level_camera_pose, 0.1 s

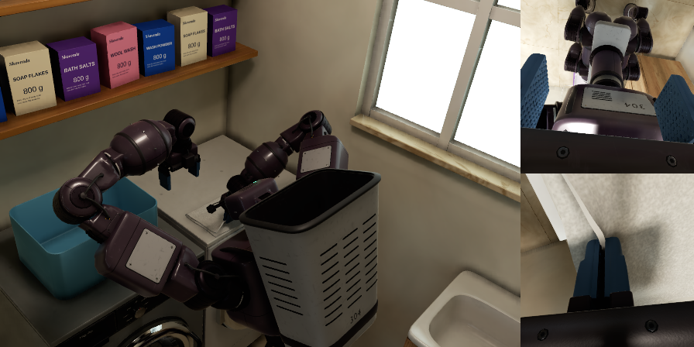R -23 1277 1591, -17 97 17, -70 -24 68, 2. L -167 884 1277, 0 100 0, 68 0 73, 94. Camera 1315, 4 56 83, 100 -7 0
R494819648483597517430476568002 L458721569500600500568500573094

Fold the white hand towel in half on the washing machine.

R496821646481596519431473567000
